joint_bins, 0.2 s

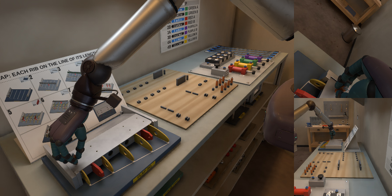R joints -21 59 29 74 11 26 -69, 495 461 85, 6 0 -100, -1 100 0, 1, tips 14 38 124, 23 52 125, 6 56 125, -10 43 56, -22 42 51. Torso joints 767. Base. Camera 76 590 444, 63 -62 -46, -72 -69 -7

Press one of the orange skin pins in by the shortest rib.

128 130 128 127 128 127 127 0 128 129 128 128 127 128 127 127 128 128 128 128 128 128 128 128 128 128 128
